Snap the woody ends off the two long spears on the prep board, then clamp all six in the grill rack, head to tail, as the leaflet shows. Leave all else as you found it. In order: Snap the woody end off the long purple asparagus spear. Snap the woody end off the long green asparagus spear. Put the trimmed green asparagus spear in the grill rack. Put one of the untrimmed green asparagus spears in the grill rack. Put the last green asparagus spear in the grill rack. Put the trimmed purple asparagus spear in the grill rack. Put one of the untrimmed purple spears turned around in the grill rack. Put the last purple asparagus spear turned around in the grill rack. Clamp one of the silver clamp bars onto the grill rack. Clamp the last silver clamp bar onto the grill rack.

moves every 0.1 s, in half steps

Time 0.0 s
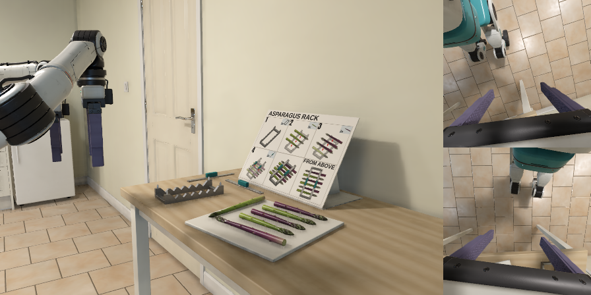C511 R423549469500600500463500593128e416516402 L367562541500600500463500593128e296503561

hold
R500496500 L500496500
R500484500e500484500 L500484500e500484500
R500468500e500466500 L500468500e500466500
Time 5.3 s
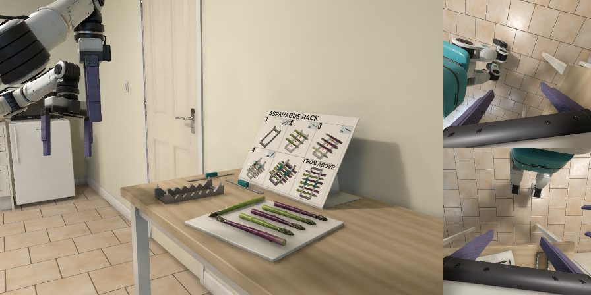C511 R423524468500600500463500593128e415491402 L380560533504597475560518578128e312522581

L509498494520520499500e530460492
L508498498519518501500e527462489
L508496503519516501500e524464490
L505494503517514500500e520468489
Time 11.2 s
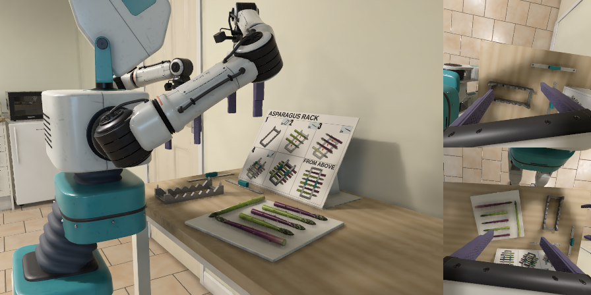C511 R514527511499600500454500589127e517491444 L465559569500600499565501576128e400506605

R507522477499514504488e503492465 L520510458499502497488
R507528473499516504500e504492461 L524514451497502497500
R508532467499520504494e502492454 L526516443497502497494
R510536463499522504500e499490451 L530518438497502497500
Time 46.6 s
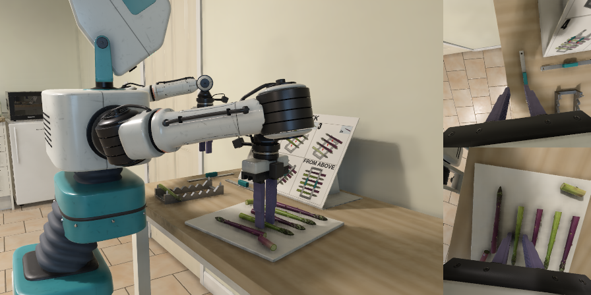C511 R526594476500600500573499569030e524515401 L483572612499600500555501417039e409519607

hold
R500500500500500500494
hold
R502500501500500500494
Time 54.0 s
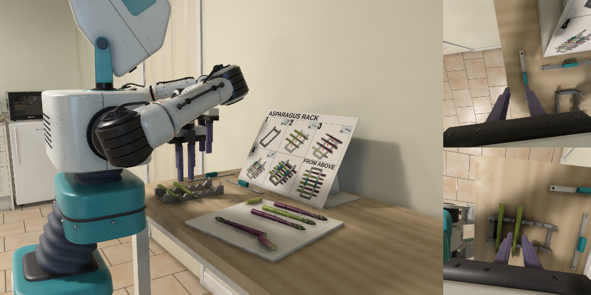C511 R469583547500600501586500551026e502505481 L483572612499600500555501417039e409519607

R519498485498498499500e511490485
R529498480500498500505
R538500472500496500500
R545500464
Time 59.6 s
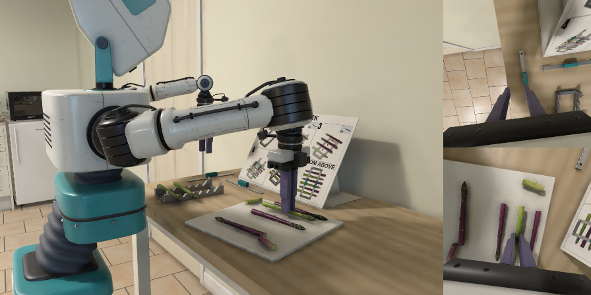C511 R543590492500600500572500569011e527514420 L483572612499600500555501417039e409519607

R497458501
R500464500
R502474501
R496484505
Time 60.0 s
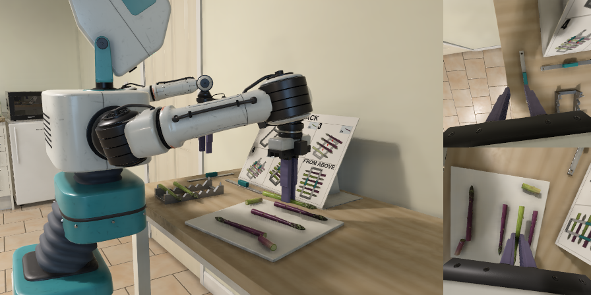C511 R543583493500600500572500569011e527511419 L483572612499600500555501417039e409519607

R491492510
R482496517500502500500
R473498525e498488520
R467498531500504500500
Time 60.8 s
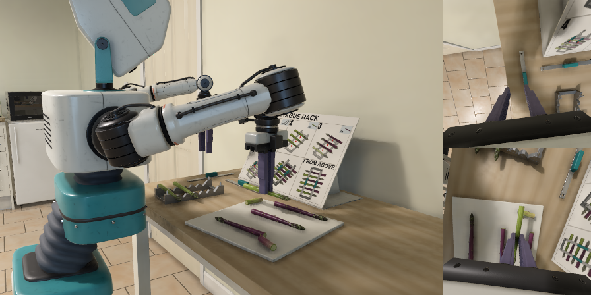C511 R528581507500600500576500565011e526508431 L483572612499600500555501417039e409519607

R443498555500506500500
R441498559500506500500
R438498564502506501500e483488566
R437498566502506501500
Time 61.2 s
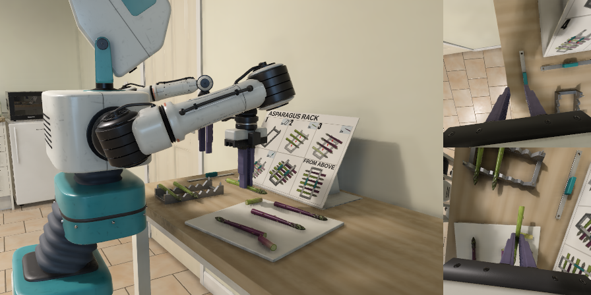C511 R514581521500600500579500562011e523506445 L483572612499600500555501417039e409519607

R435498565500506500500
R436498562500508500500
R437498560502508501500
R438498558502506501500
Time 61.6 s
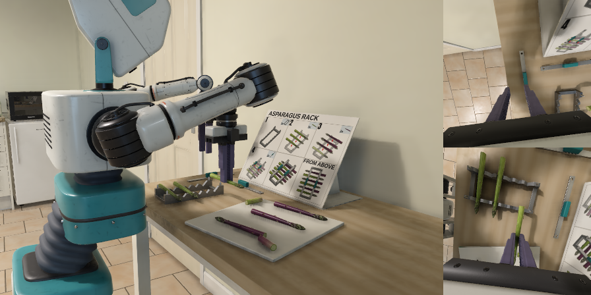C511 R500581535500600500582500557011e517505460 L483572612499600500555501417039e409519607

R439500558502506501500
R444504558502506501500
R450506553502504501500
R456508547500504500500
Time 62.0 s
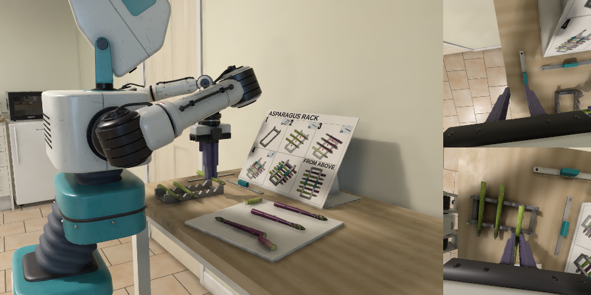C511 R488582547500600500584500554011e509506473 L483572612499600500555501417039e409519607

R459508542500504500500
R466510535502504501500
R473510527
R482512517503502499500
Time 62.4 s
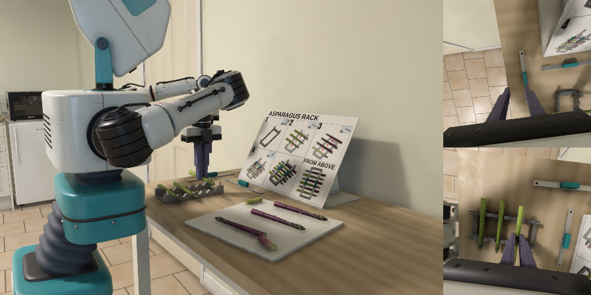C511 R481584554500600500586500552011e503509482 L483572612499600500555501417039e409519607

R490512512
R496514507500500500500
R499516502
R500518500
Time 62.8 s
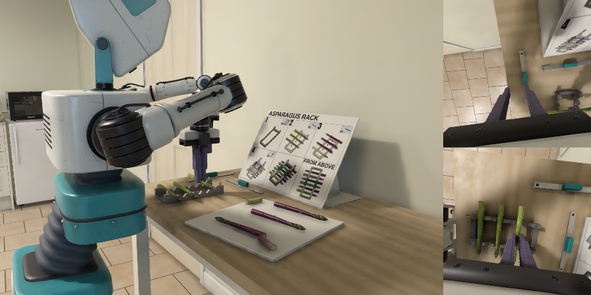C511 R480587555500600500586500551011e501510483 L483572612499600500555501417039e409519607

R500518500
R500518500
R500516500
R500512500
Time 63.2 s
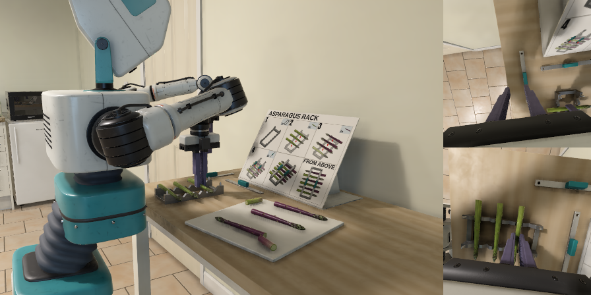C511 R480591555500600500586500551011e502512484 L483572612499600500555501417039e409519607

R500508500
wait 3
R500500500500500500515
hold
hold
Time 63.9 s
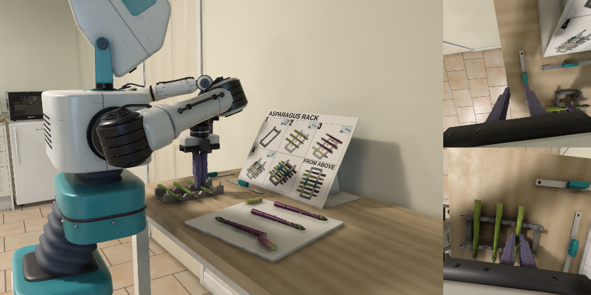C511 R480592555500600500586500551011e502513484 L483572612499600500555501417039e409519607

hold
hold
hold
hold
hold
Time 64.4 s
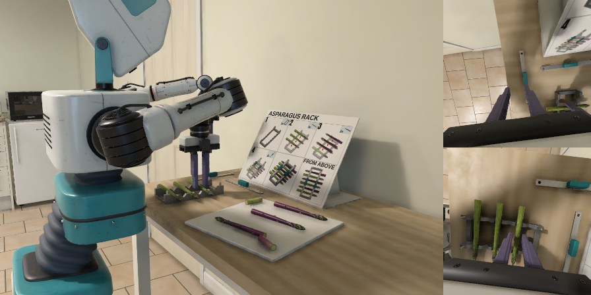C511 R480592555500600500586500551026e502513484 L483572612499600500555501417039e409519607

R500490500
R500480500
R500472500
R500470500
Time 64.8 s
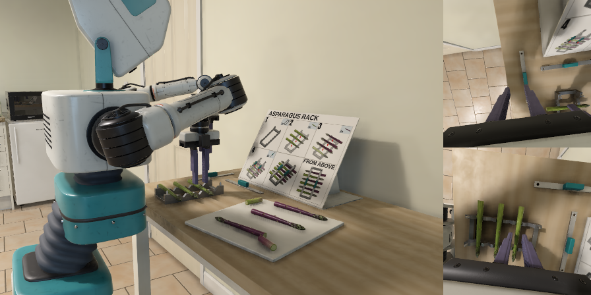C511 R480587555500600500586500551026e502511483 L483572612499600500555501417039e409519607

R498474499e494480500
R499480497
R501488492
R505494485500500500504
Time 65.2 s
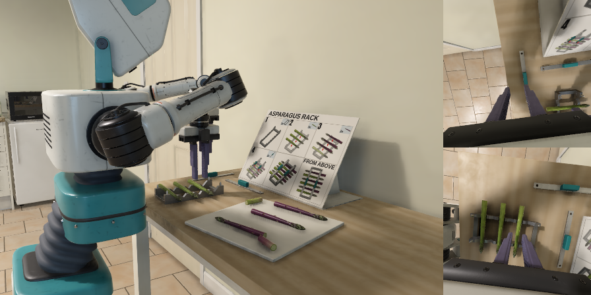C511 R480583554500600500586500551026e501508482 L483572612499600500555501417039e409519607

R508498473500498500500
R512498462
R518498451500496500500
R523498440
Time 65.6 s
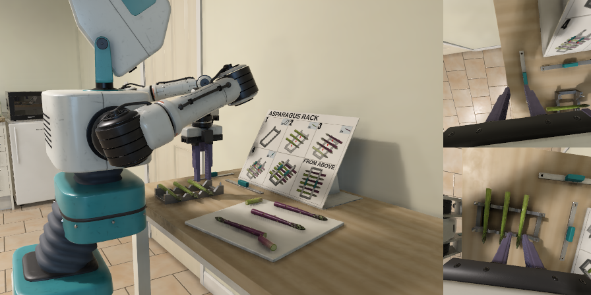C511 R483583544500600501584499554030e507505475 L483572612499600500555501417039e409519607

R526498433497496501500
R529496427497494501500
R529498421498494499500
R527498414498494499504
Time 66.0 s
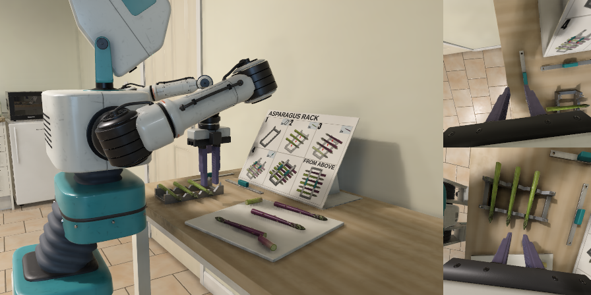C511 R490582528500600501582499557030e516503461 L483572612499600500555501417039e409519607

R528498410497494501500
R533498410497494501500e528492412
R535500410498492499500
R533500410498492499500
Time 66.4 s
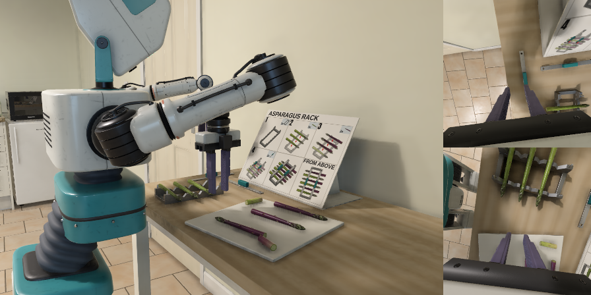C511 R497582508500600501579499561034e523502441 L483572612499600500555501417039e409519607

R533500410497494501500
R532498412497494501500
R529500417498494499500
R525504420498494499500e492510413
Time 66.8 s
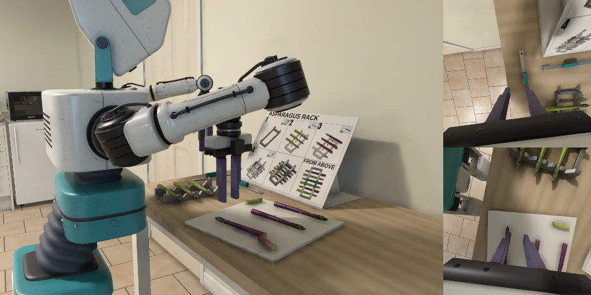C511 R503582488500600501576499565034e525505419 L483572612499600500555501417039e409519607

R525510428498496499504
R522514438498496499500
R516516449
R515518461497498501500
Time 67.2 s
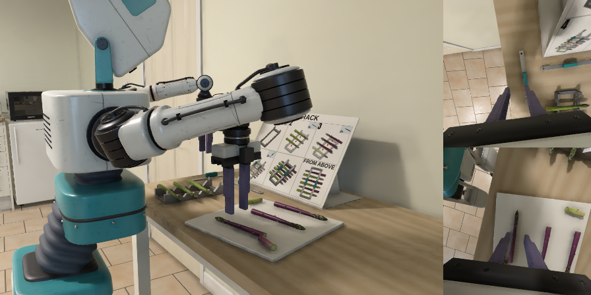C511 R508585475500600501574500567038e522509403 L483572612499600500555501417039e409519607

R511518472497498501500
R508516482500498500500
R502516492
R499518497
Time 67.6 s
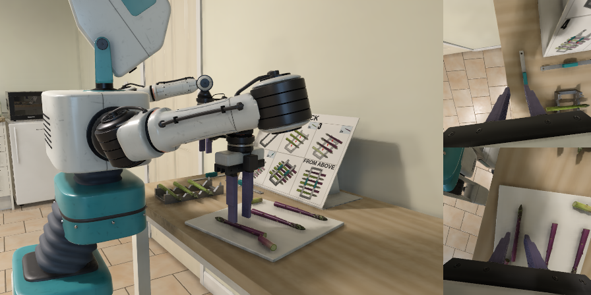C511 R509589472500600501573500568038e521512398 L483572612499600500555501417039e409519607

R498518499498500499503
R500516500
R499516502
R500516500
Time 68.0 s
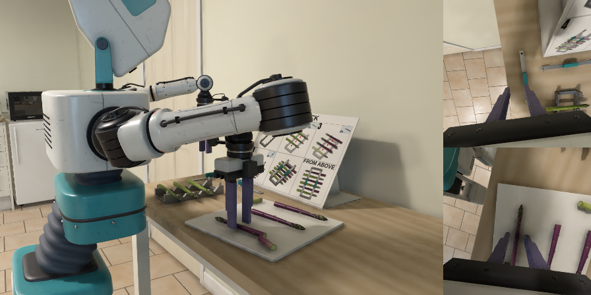C511 R509593472500600500573500568041e522513399 L483572612499600500555501417039e409519607

R501512498500500500495e500498500
R502506501
hold
R500500500500500500505
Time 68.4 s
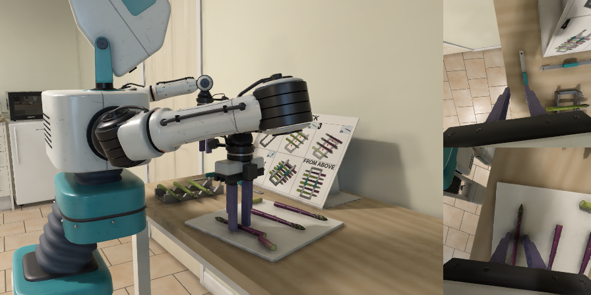C511 R509594472500600500573500568036e522513400 L483572612499600500555501417039e409519607

R501500498500500500494
hold
R500500500500500500494
hold
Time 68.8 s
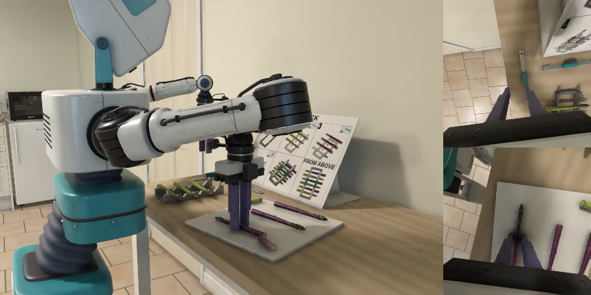C511 R509594472500600500573500568024e522513399 L483572612499600500555501417039e409519607

R500500500500500500494
hold
R500500500500500500494
hold
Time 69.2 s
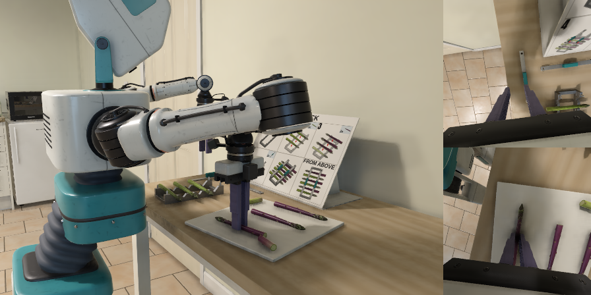C511 R509594472500600500573500568012e522513399 L483572612499600500555501417039e409519607

R500500500500500500496
hold
R500500500500500500497
R500500500500500500497
R500500500500500500497
R500500500500500500504
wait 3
R500486500
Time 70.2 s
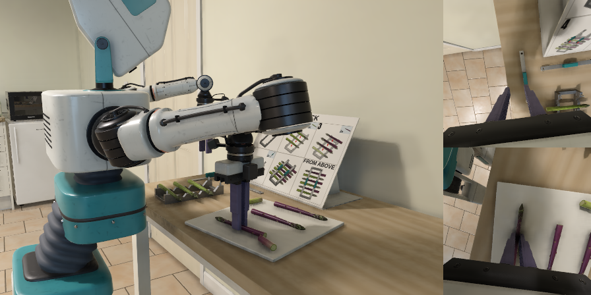C511 R509594472500600500573500568011e522513399 L483572612499600500555501417039e409519607

R500472500
R500462500
R500458500
R498462499
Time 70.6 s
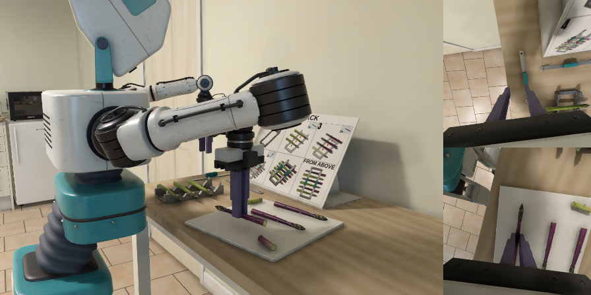C511 R509585472500600500573500568011e521510398 L483572612499600500555501417039e409519607

R497472501500500500500
R498484508
R494494513
R486498523500502500500
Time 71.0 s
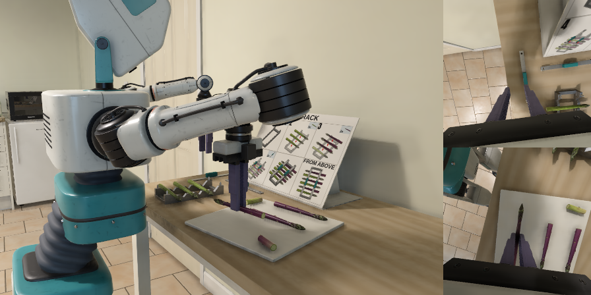C511 R508582474500600500574500568011e521509400 L483572612499600500555501417039e409519607

R479498533500504500500
R472498542500504500500e509478551
R468498549502504501500
R463496557502504501500
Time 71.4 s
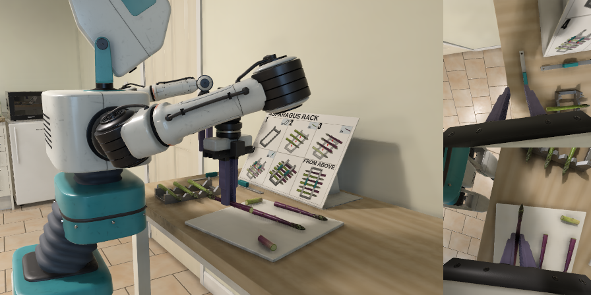C511 R501582484500600500576500565011e523505411 L483572612499600500555501417039e409519607

R459496564502506501500
R455498570500506500500
R452500573500506500500e496480593
R449500576502506501500
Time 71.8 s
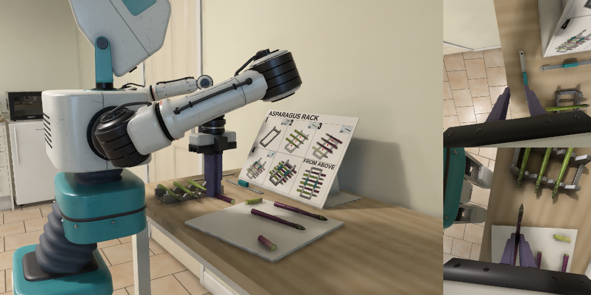C511 R491581500500600499579500562011e524501431 L483572612499600500555501417039e409519607

R448496578502506501500
R449496580502506501500
R449498580502506501500
R450500577502506501500
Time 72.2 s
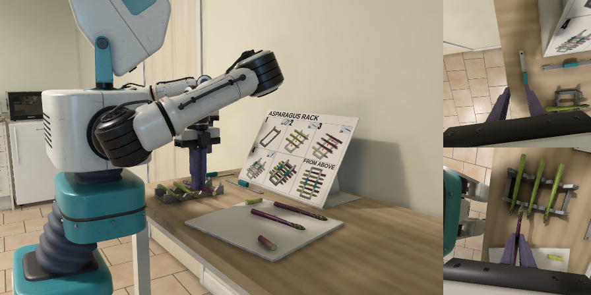C511 R479581517500600499582500558011e519499452 L483572612499600500555501417039e409519607

R454502573502506501500e463496576
R455504570502506501500
R456504566503506499500
R462506559503506499500
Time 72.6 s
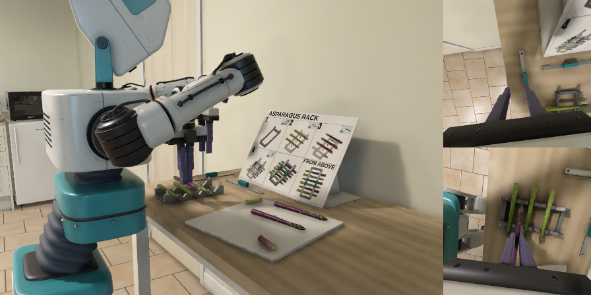C511 R469581532500600500584500554011e510499469 L483572612499600500555501417039e409519607

R468508553502504501500
R473510544502504501500
R478512537
R485512527
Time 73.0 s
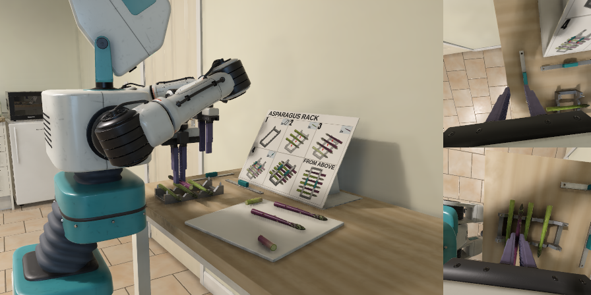C511 R464584542500600500586500552011e503502478 L483572612499600500555501417039e409519607

R491512516
R496512507500502500500
R497512501
R499512497
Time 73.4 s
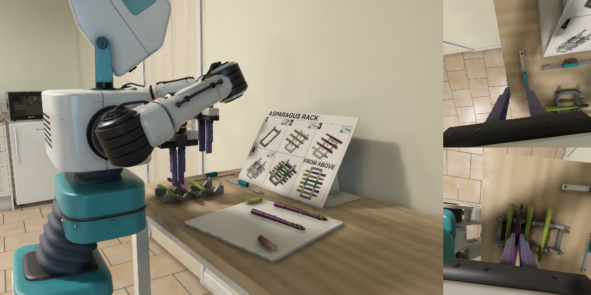C511 R463587543500600500586500551011e501503481 L483572612499600500555501417039e409519607

R501514498
R500514500
R499514502
R499514502
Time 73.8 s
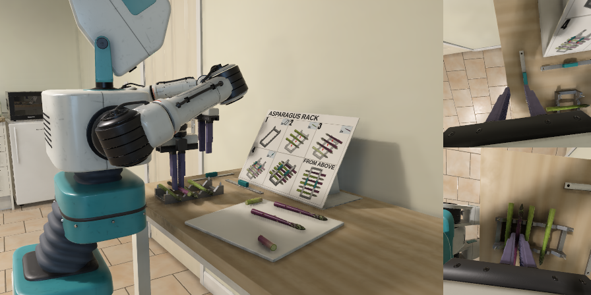C511 R463590543500600500586500551011e502505481 L483572612499600500555501417039e409519607

R502512501
R502506501
R500504500
hold
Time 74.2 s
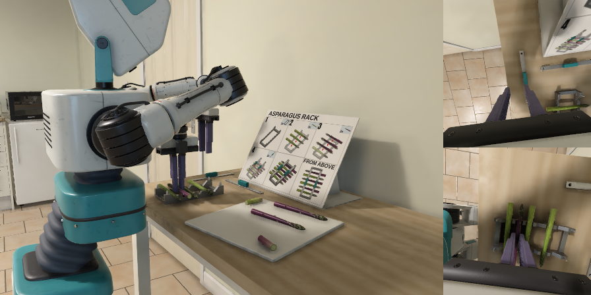C511 R463591543500600500586500551011e502506482 L483572612499600500555501417039e409519607

hold
hold
R500498500500500500514
R500498500500500500508
R500500500
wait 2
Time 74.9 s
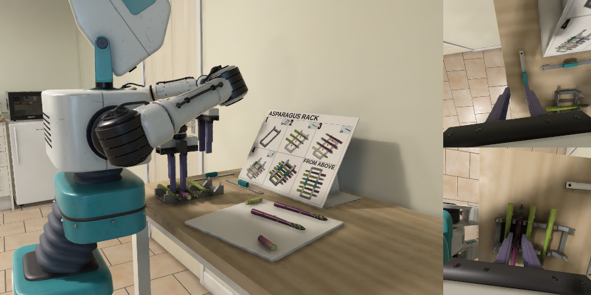C511 R463591543500600500586500551024e502506482 L483572612499600500555501417039e409519607

hold
hold
hold
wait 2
R500490500
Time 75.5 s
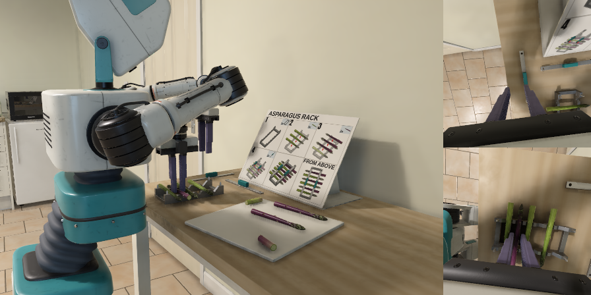C511 R463591543500600500586500551019e502506482 L483572612499600500555501417039e409519607

R500480500
R500474500
R500472500
R500474500
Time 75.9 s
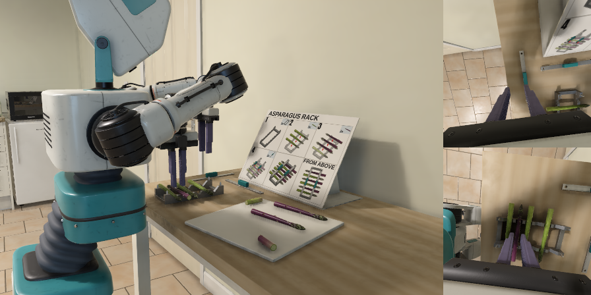C511 R463586543500600500586500551019e501504481 L483572612499600500555501417039e409519607

R500480500
R501488498
R501494498500502500500
R504498495500506500500
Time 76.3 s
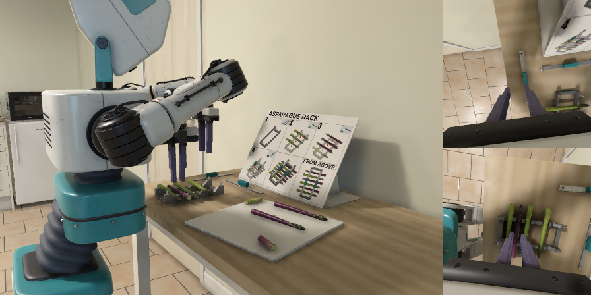C511 R463583543500600500586500550019e501502480 L483572612499600500555501417039e409519607

R511498493500510500500
R516498488500518500500
R523498482500524500504
R526496477500530500500
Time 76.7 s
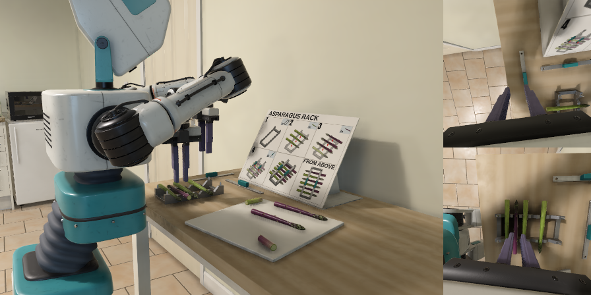C511 R466583540500600500592500539019e504501477 L483572612499600500555501417039e409519607

R529496474500534500500
R530498472500536500500e517482468
R530498472499536502500
R531498474500536500500
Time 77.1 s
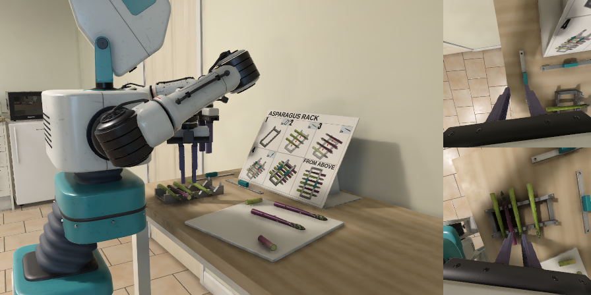C511 R473582534500600501599500512023e508497470 L483572612499600500555501417039e409519607

R533500475498538499500
R533502475498538499500
R531502476500538500504
R531500474500536500500
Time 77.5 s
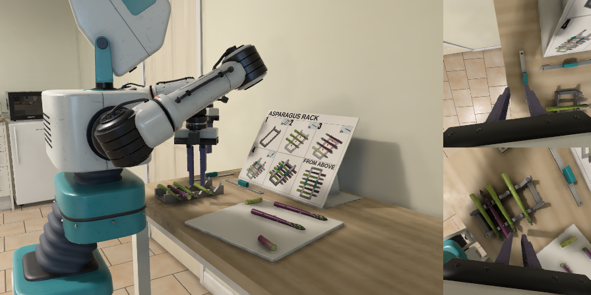C511 R480582529500600500599500483023e511495463 L483572612499600500555501417039e409519607

R531500474500536500500
R533500475500538500500
R534500473498538499500
R532498472498536499500
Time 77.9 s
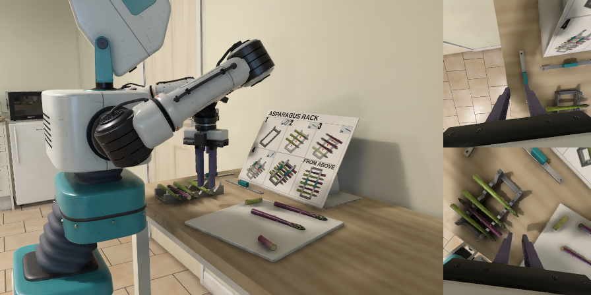C511 R487582523500600500589500455027e514493456 L483572612499600500555501417039e409519607

R529498474500536500500e503486470
R531500474500536500500
R534500473500538500500
R532500470500538500500
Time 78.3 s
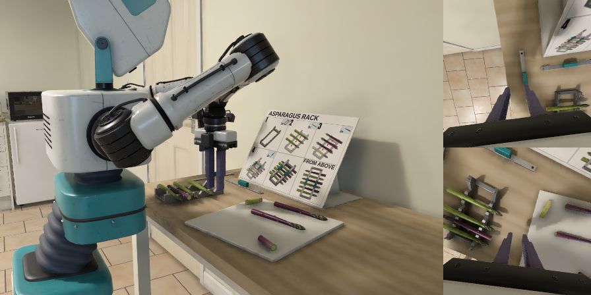C511 R494582517500600500573500432027e515491448 L483572612499600500555501417039e409519607

R532500472498536499504
R531500474498536499500
R529500474500538500500
R532500472500536500500
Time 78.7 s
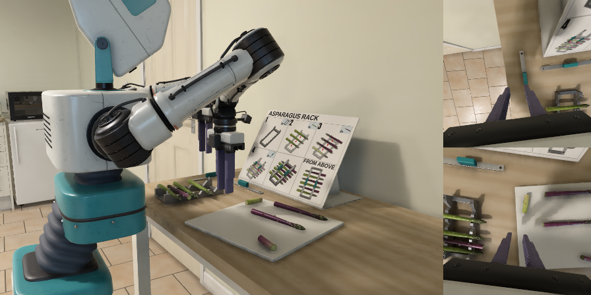C511 R501582511500600500550500413031e517490441 L483572612499600500555501417039e409519607

R534500473500536500500
R534502473500538500500
R533502475498538499500e499490477
R531502474498536499500
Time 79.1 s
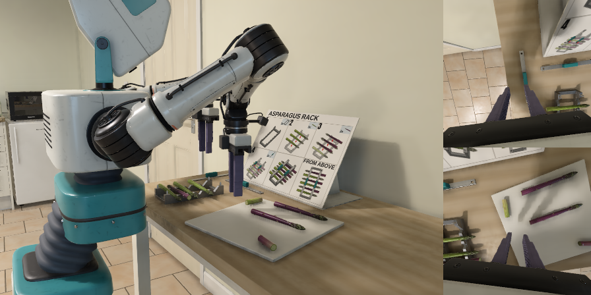C511 R509582505500600500523500403031e517488435 L483572612499600500555501417039e409519607

R531500474500536500500
R532500472500536500500
R532500472500538500505
R531500474498538499500
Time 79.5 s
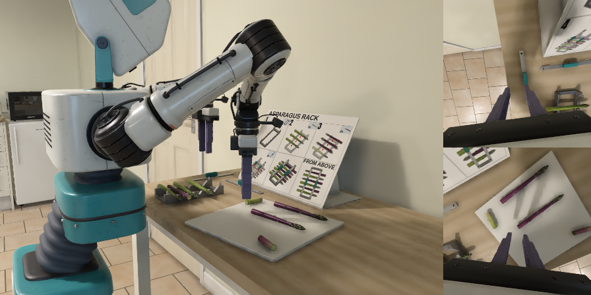C511 R516582499499600500494500400031e517488428 L483572612499600500555501417039e409519607

R532500472498536499500
R534500473500536500500e506512468
R534502473500538500500e513526464
R534504473500538500500
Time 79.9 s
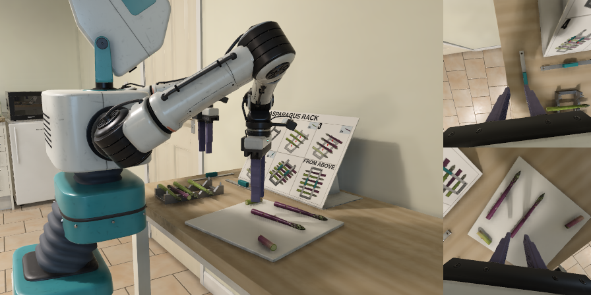C511 R523582493499600500466500406036e519491422 L483572612499600500555501417039e409519607

R531504474500536500500e506516475
R531504476499536497500
R529508476498536499500e507520477
R526508479500530500500e510528474
